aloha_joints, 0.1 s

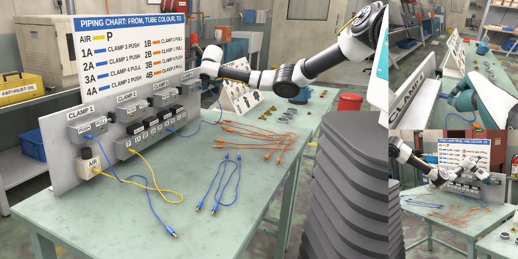R joints 30 43 62 -8 -86 119, 436 -714 180, 38 -31 -87, -63 -78 0, 0, tips 15 40 125, 16 53 126, 6 45 62, -10 43 56, -22 42 51. Torso joints 389. Base. Camera 486 638 528, 0 -92 -38, -100 0 1
[0.519, 0.753, 1.091, -0.134, -1.507, 2.073, 0.00, 0.015, 0.040, 0.125, 0.016, 0.053, 0.126, 0.006, 0.045, 0.062, -0.010, 0.043, 0.056, -0.022, 0.042, 0.051, 0.389, 0.000, 0.000, 0.000]

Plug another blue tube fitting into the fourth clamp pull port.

[0.498, 0.761, 1.119, -0.120, -1.510, 2.084, 0.00, 0.019, 0.070, 0.111, 0.022, 0.023, 0.110, 0.006, 0.045, 0.063, -0.010, 0.043, 0.056, -0.021, 0.042, 0.051, 0.389, 0.000, 0.000, 0.000]
